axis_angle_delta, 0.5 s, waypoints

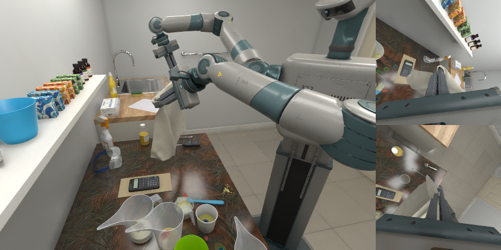R -2 -696 1256, -22 29 -93, -87 37 32, 7. L 378 -492 1251, -2 -82 -57, -26 -54 80, 3. Camera 862 -38 1508, -73 -50 -46, -56 83 0

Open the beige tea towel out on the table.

right position: -0.4 -0.1 0.0; rotation: -0.40 0.83 0.38 1.2; gripper: 0.6
left position: 0.8 0.4 0.0; rotation: 0.20 -0.41 0.89 1.5; gripper: 0.5
